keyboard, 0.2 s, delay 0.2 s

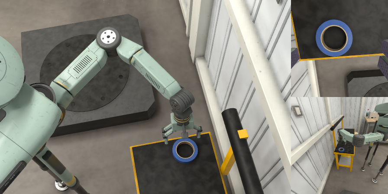R 78 1422 537, 3 98 -21, -100 1 -9, 120. Camera 2206, -5 89 46, 100 5 0

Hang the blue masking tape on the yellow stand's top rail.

> d4 f26 s2 k1 q3
